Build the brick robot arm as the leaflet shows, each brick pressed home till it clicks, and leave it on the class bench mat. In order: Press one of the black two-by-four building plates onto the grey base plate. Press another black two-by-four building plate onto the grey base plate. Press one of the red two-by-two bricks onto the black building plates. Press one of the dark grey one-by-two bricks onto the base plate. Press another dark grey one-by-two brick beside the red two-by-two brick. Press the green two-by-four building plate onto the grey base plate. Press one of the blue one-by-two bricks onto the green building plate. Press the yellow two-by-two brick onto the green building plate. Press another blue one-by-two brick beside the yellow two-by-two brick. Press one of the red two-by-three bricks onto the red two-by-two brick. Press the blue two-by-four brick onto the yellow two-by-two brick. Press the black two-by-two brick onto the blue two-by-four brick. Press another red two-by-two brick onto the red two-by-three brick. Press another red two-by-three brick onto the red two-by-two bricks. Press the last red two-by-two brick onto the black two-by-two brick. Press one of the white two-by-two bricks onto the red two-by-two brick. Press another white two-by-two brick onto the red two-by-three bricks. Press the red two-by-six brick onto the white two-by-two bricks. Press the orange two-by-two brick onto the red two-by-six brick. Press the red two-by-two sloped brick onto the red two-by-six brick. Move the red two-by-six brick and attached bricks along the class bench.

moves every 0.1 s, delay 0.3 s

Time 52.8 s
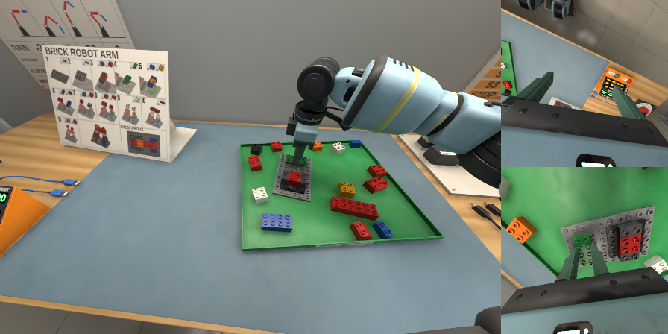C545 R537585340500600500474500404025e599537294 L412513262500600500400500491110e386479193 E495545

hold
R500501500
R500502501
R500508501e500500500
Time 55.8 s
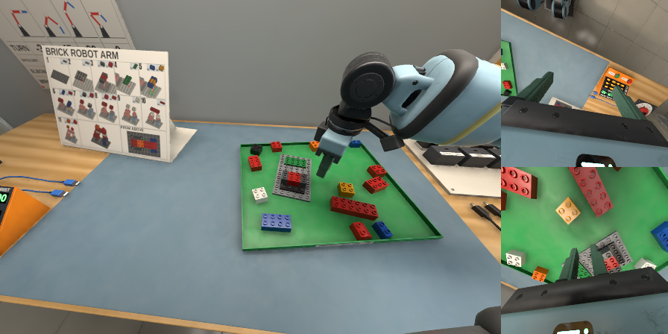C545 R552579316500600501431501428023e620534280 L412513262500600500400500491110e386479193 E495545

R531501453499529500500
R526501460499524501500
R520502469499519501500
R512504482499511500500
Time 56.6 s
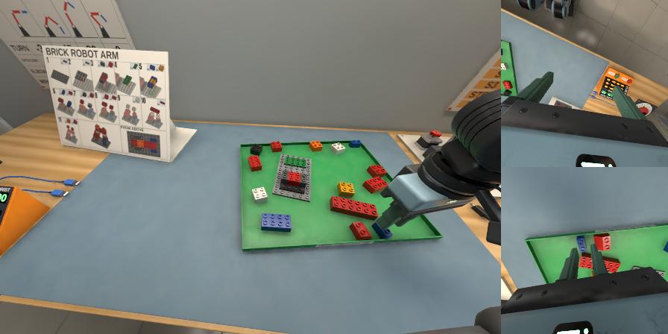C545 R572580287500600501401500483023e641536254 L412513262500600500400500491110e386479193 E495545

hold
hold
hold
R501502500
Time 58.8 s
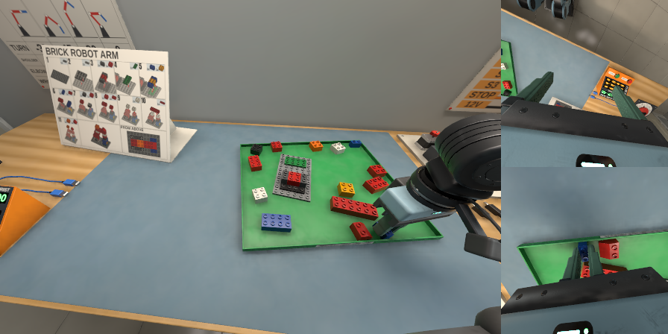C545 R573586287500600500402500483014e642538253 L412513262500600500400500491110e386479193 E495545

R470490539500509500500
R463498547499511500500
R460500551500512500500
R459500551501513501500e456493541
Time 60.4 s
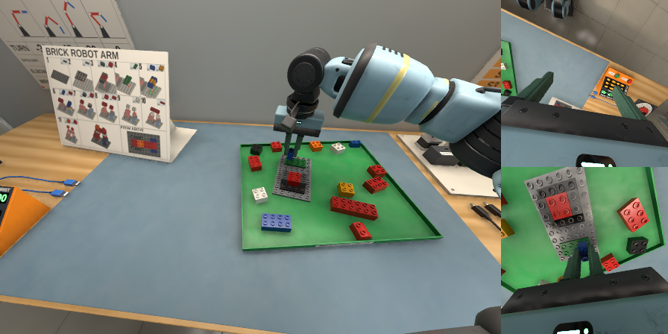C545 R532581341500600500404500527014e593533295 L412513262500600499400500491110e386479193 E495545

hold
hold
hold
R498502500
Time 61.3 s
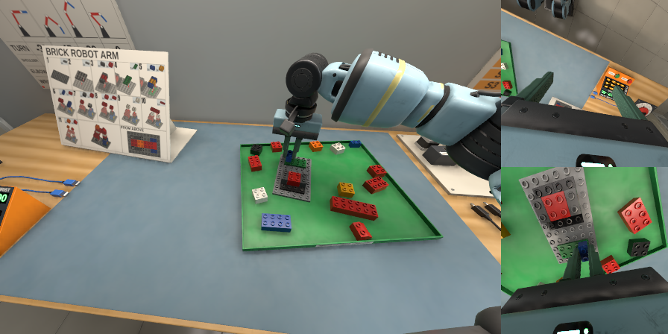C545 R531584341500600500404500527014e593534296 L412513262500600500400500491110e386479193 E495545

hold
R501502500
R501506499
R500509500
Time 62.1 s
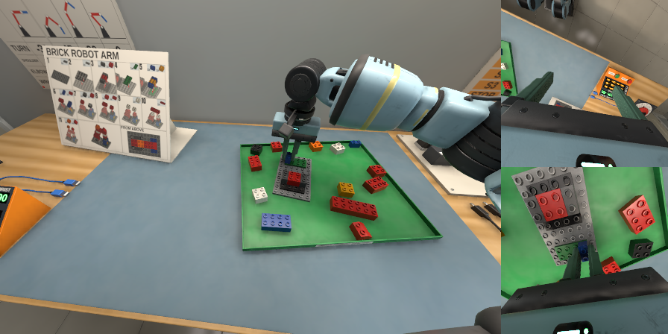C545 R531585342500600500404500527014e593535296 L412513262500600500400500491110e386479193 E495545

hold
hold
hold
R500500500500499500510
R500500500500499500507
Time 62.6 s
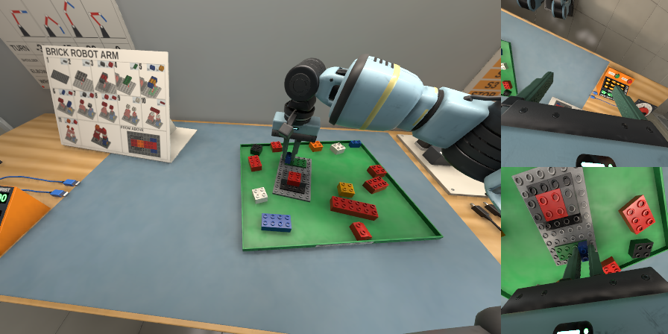C545 R531585342500600500404500527014e593535296 L412513262500600500400500491110e386479193 E495545

R500500500500500500500
hold
R500496500
R500490500
R500486500
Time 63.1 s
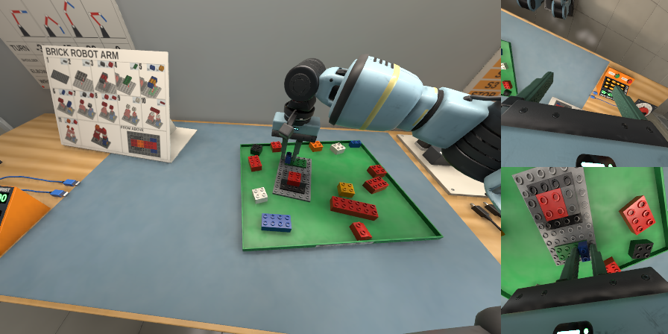C545 R531585342500600500404500526021e593535296 L412513262500600500400500491110e386479193 E495545

R500487499
R505490495500500500520
R513495489
R526499480500499500500e532498487
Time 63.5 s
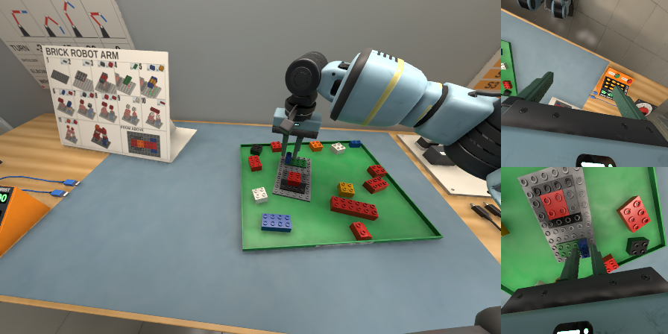C545 R531581342500600500404500526021e592533296 L412513262500600500400500491110e386479193 E495545

R540501469500498500500e547498478
R549500461500497500500
R553500458
R548501461499498500500
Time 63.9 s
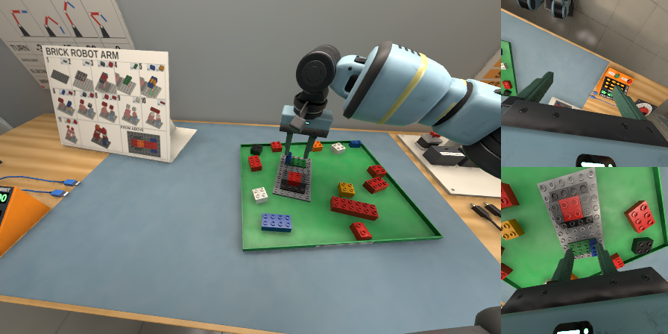C545 R539579335500600500403500525041e606532290 L412513262500600499400500491110e386479193 E495545

R539502468499498500500
R526503478
R513504489
R504504497
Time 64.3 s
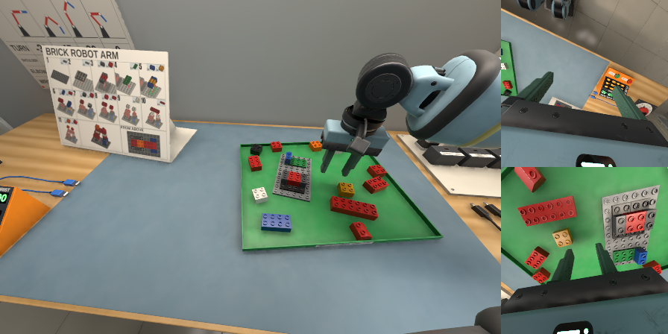C545 R560579318500600501402499522041e626534275 L412513262500600500400500491110e386479193 E495545

R501504500
R500503501
hold
R500501500
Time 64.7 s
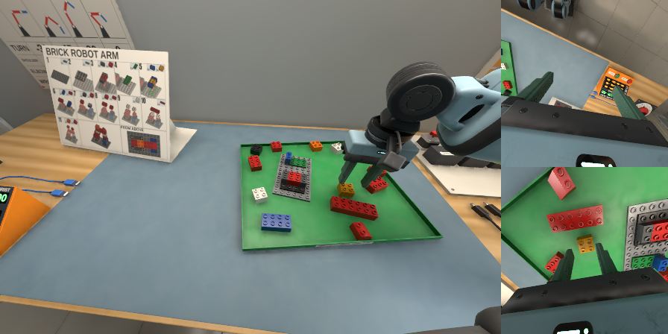C545 R565581314500600500402500521041e629535272 L412513262500600500400500491110e386479193 E495545

hold
hold
hold
R498503500500499500500
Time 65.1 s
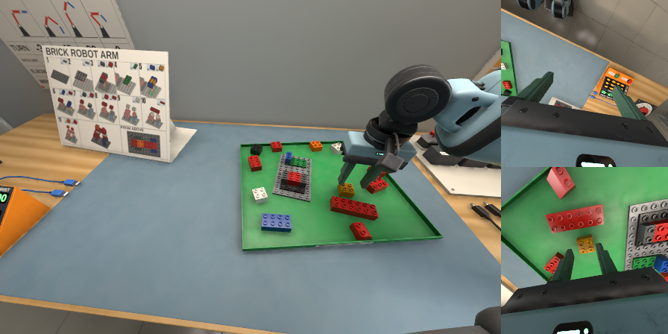C545 R565582314500600500402500521041e629535272 L412513262500600500400500491110e386479193 E495545

R497508500500498500500
R498513500
R499515500
R500511500
R500505500500500500460e501498499
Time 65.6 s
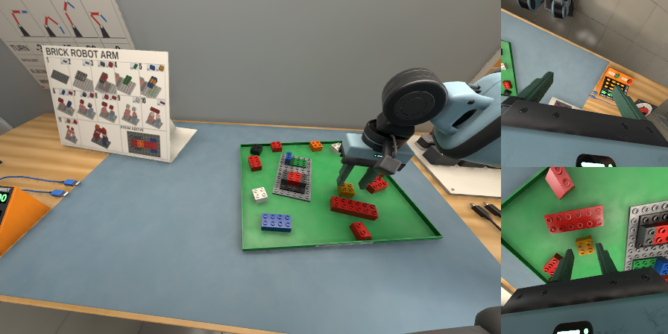C545 R565584314500600500402500520041e629537272 L412513262500600500400500491110e386479193 E495545

R500502499
hold
hold
R500499501500499500500
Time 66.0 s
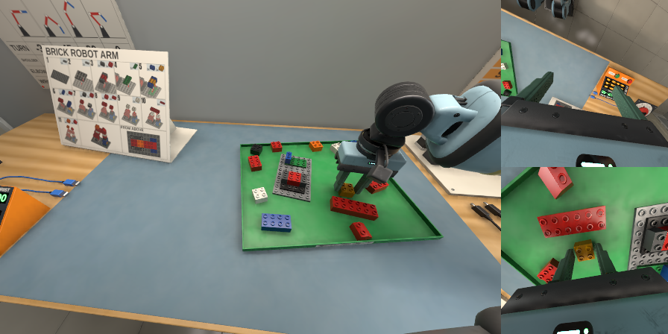C545 R565588314500600500402500520031e629537272 L412513262500600500400500491110e386479193 E495545

R498493503500496500500
R494485506500491500500
R487481512500479500500
R480482519500468500500
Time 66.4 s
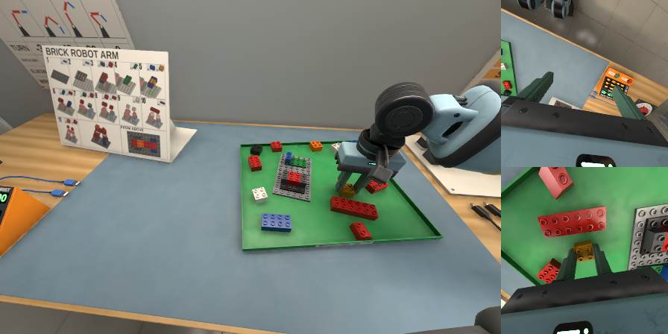C545 R564587314500600500401500517030e629537272 L412513262500600499400500491110e386479193 E495545

R476489523500462499500
R475496524501459499500e473495522
R475499525501458500500e473495520
R475499525501458500500
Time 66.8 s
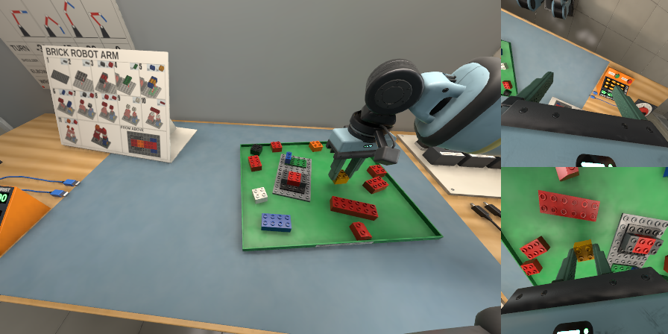C545 R557580322500600499403500475030e620534280 L412513262500600500400500491110e386479193 E495545

R475500524500458500500
R475500523500460500500
R479500520501466500500
R484501516501473500500
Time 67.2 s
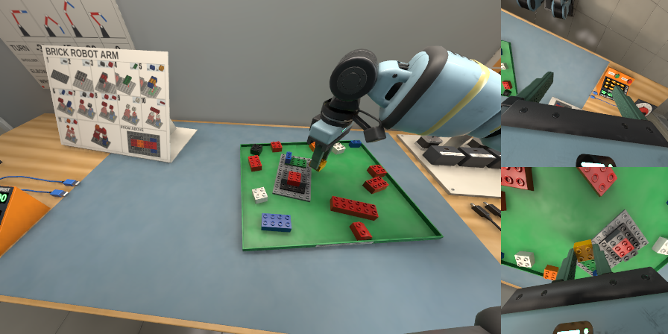C545 R546579332500600499437500422030e608534289 L412513262500600499400500491110e386479193 E495545

R491502509501484500500
R497503503500494500500
R500503501e501498499
R500504500
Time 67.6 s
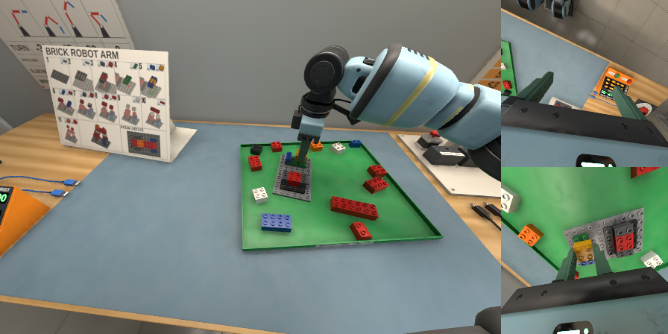C545 R539580339500600500472500404030e599534293 L412513262500600499400500491110e386479193 E495545

R500503500
R500503500500500500500
hold
R500501500
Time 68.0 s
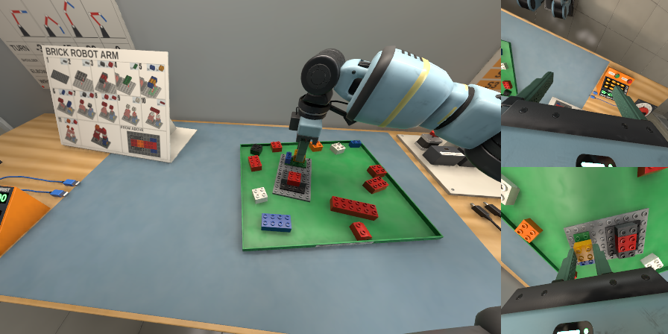C545 R538581339500600500473500404030e599534293 L412513262500600500400500491110e386479193 E495545

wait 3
R499501501
R497502502
R496503502
R496503502
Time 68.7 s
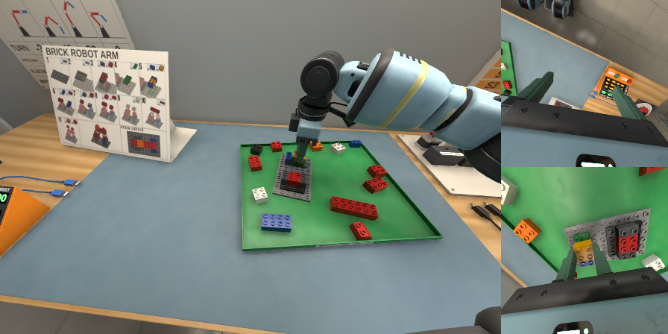C545 R538582339500600500473500404030e599535293 L412513262500600500400500491110e386479193 E495545

R498503501
R500503500
R500503500
R500503499
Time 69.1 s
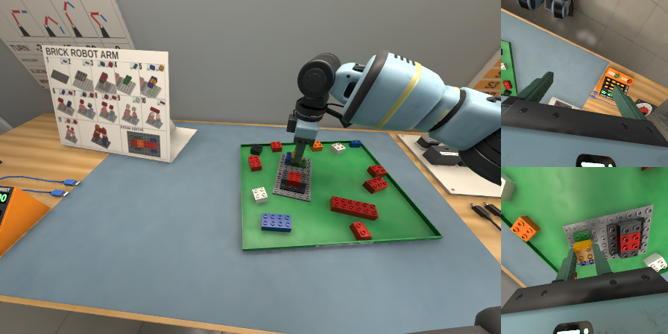C545 R537583340500600500473500404030e598535294 L412513262500600500400500491110e386479193 E495545

R499506499
R500511500
R500512500
hold
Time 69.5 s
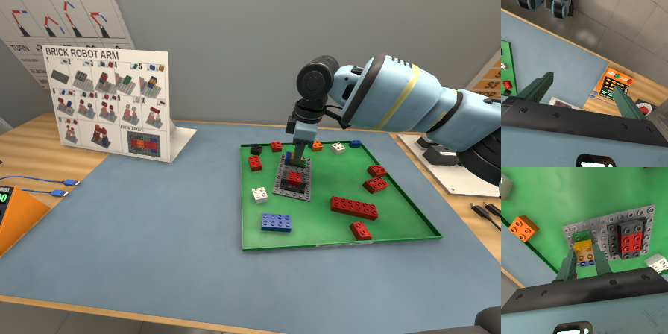C545 R537584340500600500473500404030e598536294 L412513262500600500400500491110e386479193 E495545

R500505500
R500501500
R500500500
hold
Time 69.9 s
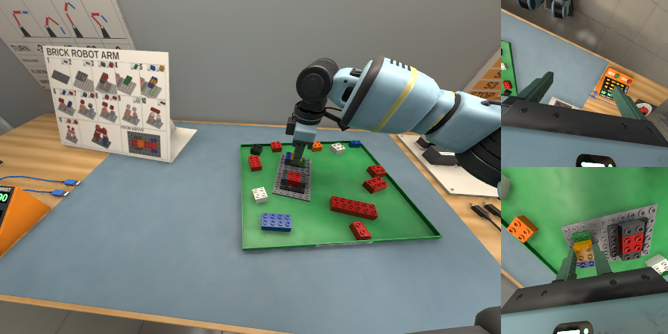C545 R537585341500600500473500404030e598536294 L412513262500600500400500491110e386479193 E495545

hold
R500500500500500500510
R500500500500500500507
hold
hold
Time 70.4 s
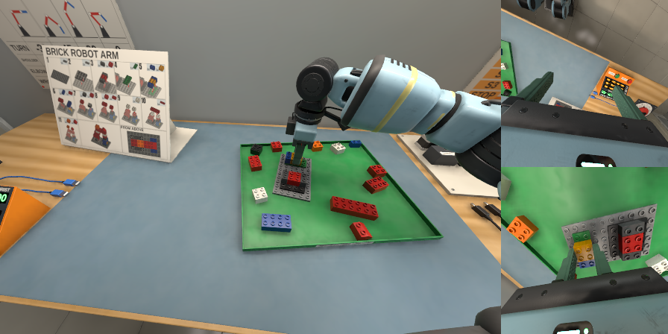C545 R537585340500600500473500404033e598536294 L412513262500600500400500491110e386479193 E495545

R500496500
R500489500
R506479502500505500500
R517470507500512500500
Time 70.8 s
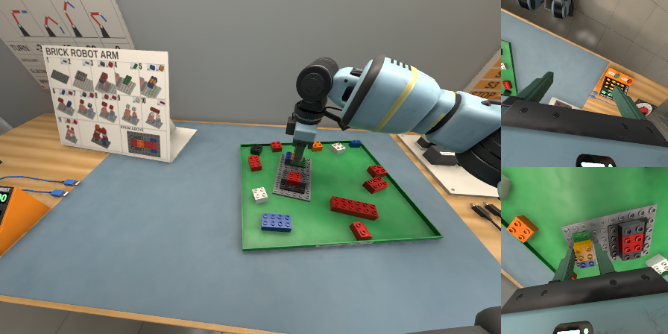C545 R537584340500600500473500404037e598536294 L412513262500600500400500491110e386479193 E495545

R534473513500522500491e513485493
R550486518500533500500e521490489
R560496523500540500500e523498488
R563499525500542501500e519501491
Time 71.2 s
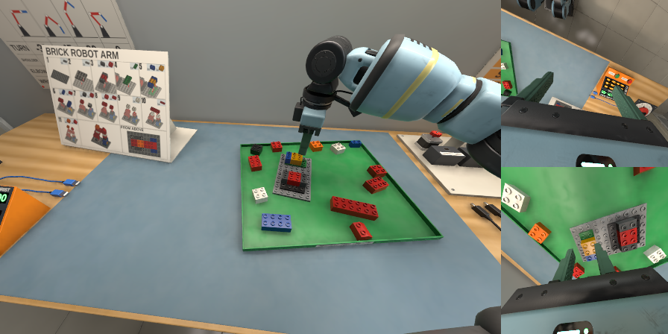C545 R545574343500600500457500410032e601531292 L412513262500600500400500491110e386479193 E495545

R563500524500542500500e515501492
R563499524500542500500e510499494
R557504522500538500500e505500496
R547513518500532500500
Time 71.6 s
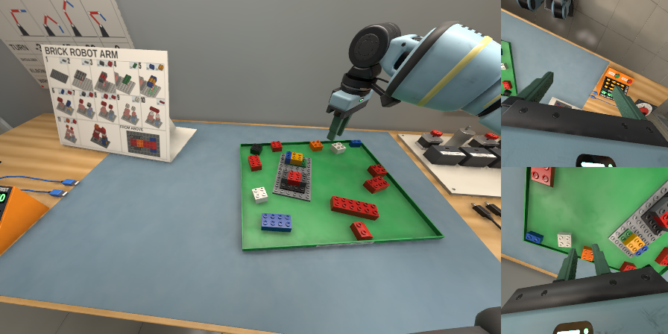C545 R571572353500600500412500452028e609530287 L412512262500600499400500491110e386479193 E495545

R532518513501522499500
R515519506501510499500
R503514502
R500508500
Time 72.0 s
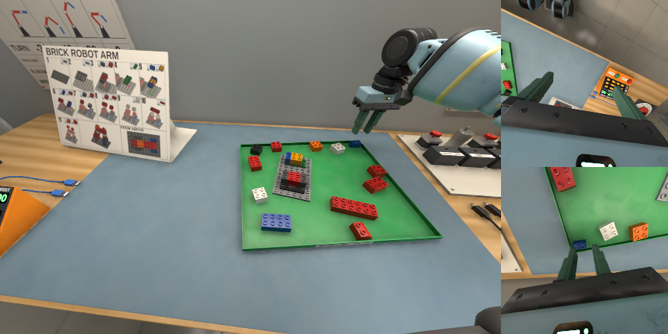C545 R592577361499600500400499499028e610532287 L412513262500600500400500491110e386479193 E495545

R499503500
R500502500
hold
hold
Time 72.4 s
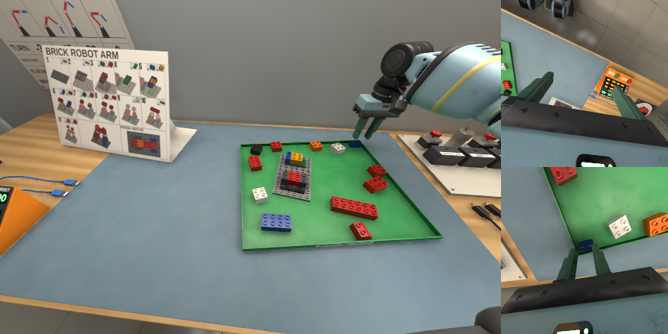C545 R593581362500600500400500500028e611534287 L412513262500600500400500491110e386479193 E495545

hold
R498501500500500500511
R497503499
R498503499
R499503499500499500500
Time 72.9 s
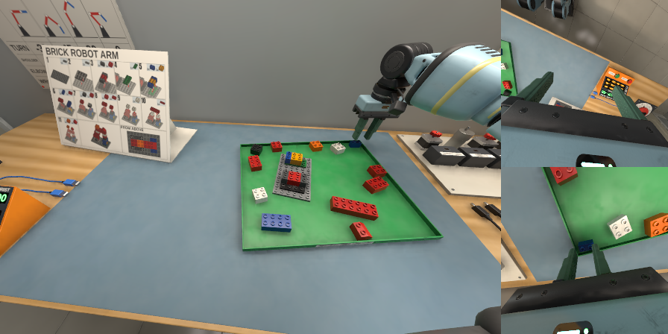C545 R593581362500600500400500500035e611534287 L412513262500600500400500491110e386479193 E495545

R499503500
R500504500
R500508500
R500511500
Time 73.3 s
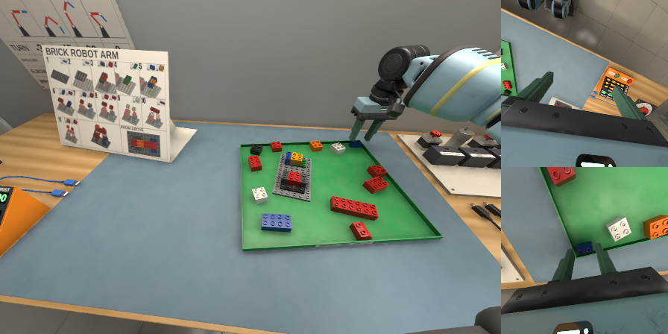C545 R592583361500600500400500499039e611535287 L412513262500600500400500491110e386479193 E495545

R500509500
R500504500500500500461
R500502500
hold
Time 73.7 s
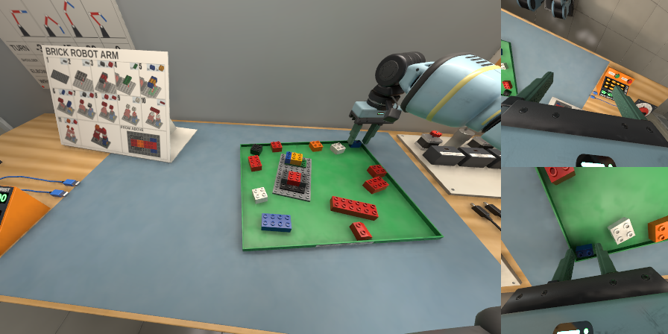C545 R592586361500600500400500499039e612537287 L412513262500600499400500491110e386479193 E495545

hold
R500499500
R500493500
R498486499500499500500
R489481495500492500500
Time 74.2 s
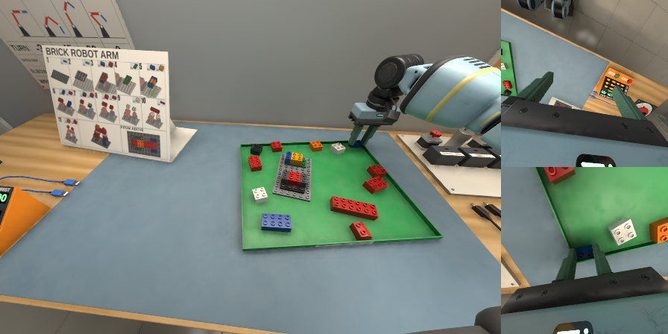C545 R592587361500600500400500499031e612537287 L412513262500600500400500491110e386479193 E495545

R478480490500483500500
R465487482499473500500e502493498
R454496476499464500500e502497498
R448500474500459500500e499498500
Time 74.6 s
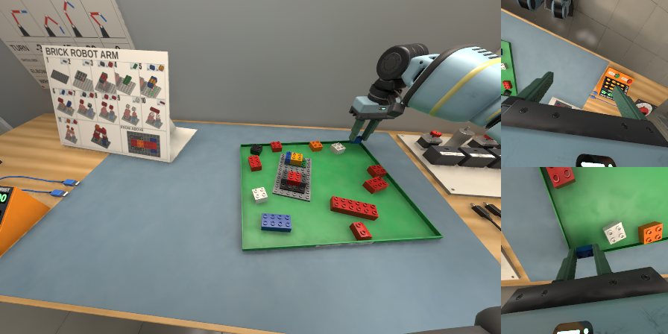C545 R587579359500600501401500487031e612534286 L412513262500600500400500491110e386479193 E495545

R447501473500458500500
R446501473500458500500
R448501474499459500500
R456500477499465500500
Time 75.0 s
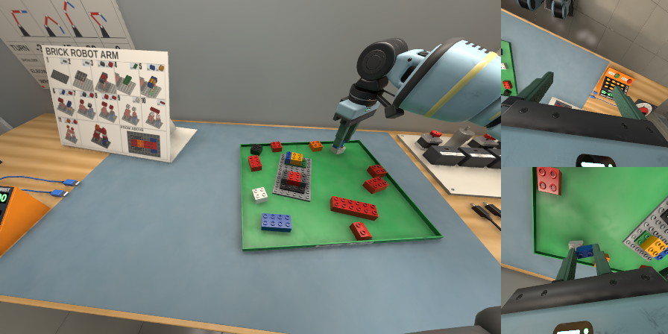C545 R566579348500600501425501434031e611533287 L412513262500600500400500491110e386479193 E495545

R466501482500473500500e489499506
R481502490500485500500e494497503
R493502497499495500500
R499503500
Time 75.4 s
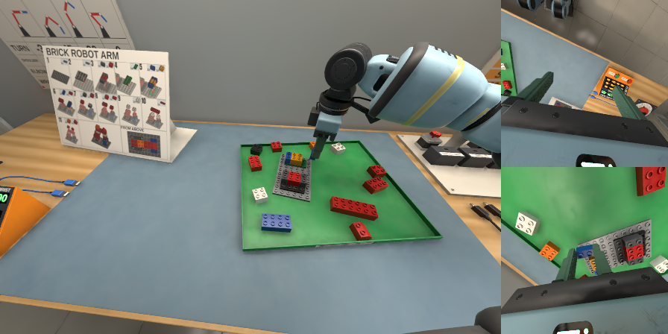C545 R547579338500600500468500405031e606534290 L412513262500600499400500491110e386479193 E495545

R500504500500500500500
R500503500
R500502500
R501502500
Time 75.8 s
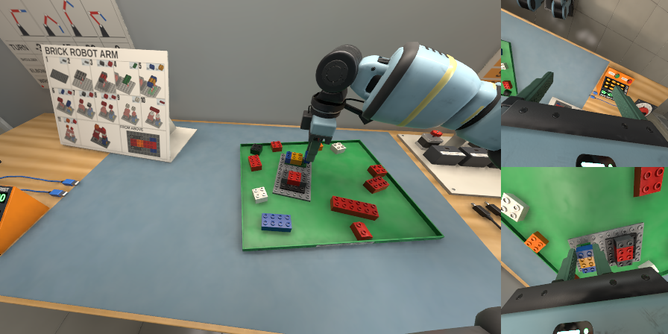C545 R545580337500600500473500404031e605533290 L412513262500600500400500491110e386479193 E495545

hold
hold
hold
R498502502
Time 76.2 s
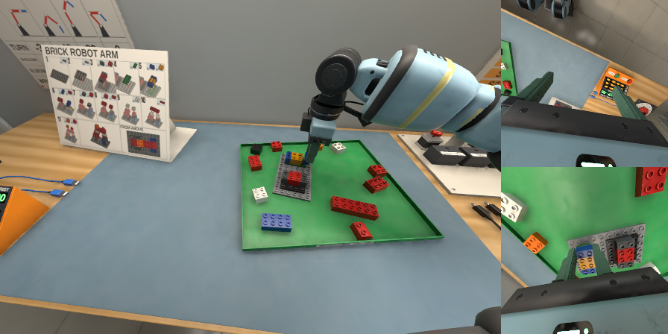C545 R545580337500600500473500404031e605534290 L412513262500600500400500491110e386479193 E495545

R498503504500499500500
R497504504
R497503502
R498504501
R500504500
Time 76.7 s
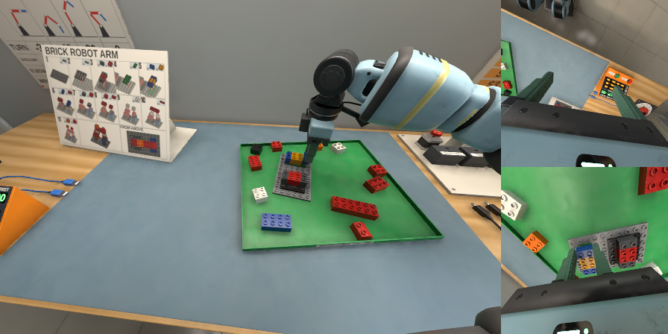C545 R544581338500600500474500404031e604534291 L412513262500600500400500491110e386479193 E495545

hold
R500505499
R500508499500500500500
R500512500
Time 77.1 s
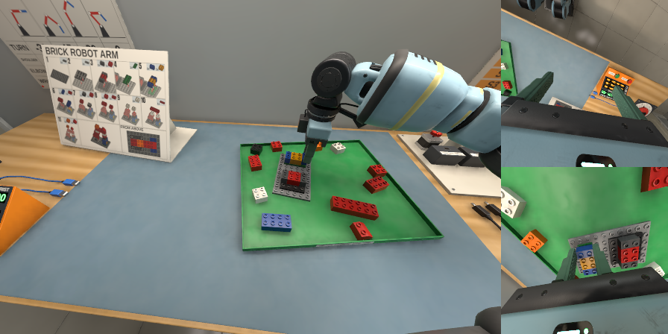C545 R544582339500600500474500404031e604534291 L412513262500600500400500491110e386479193 E495545

R500514500
hold
R500510499
R500506499
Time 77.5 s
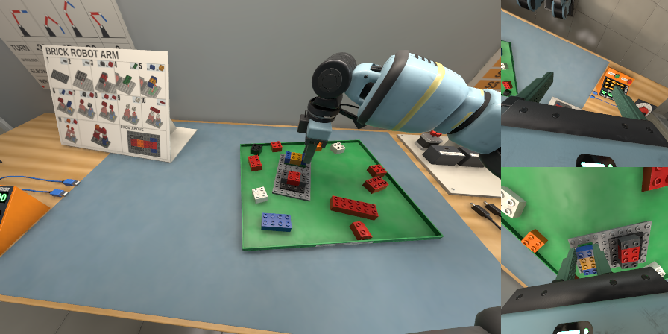C545 R544582339500600501474501404031e604535292 L412513262500600500400500491110e386479193 E495545

R500505499
hold
hold
R501502499
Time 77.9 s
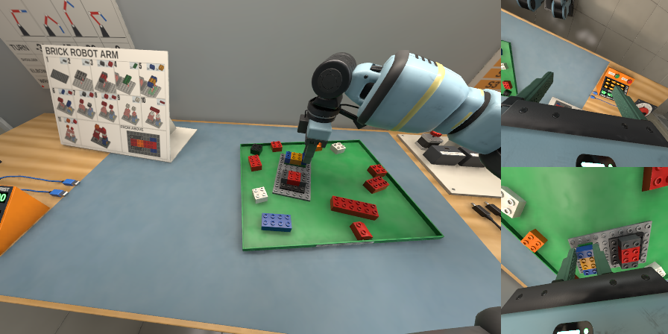C545 R544582339500600501474501404031e604535291 L412513262500600500400500491110e386479193 E495545

R501499499499499500500
R500498499
R499498500
R499501500
R499503501
R499503500
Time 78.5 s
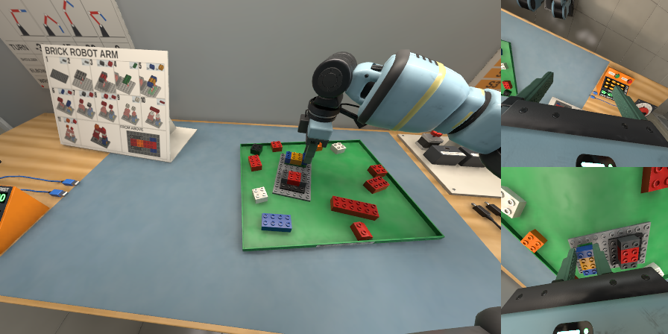C545 R544582338500600500475500403031e604535291 L412513262500600500400500491110e386479193 E495545

R500502499
R500506499
R500510500
R500509500
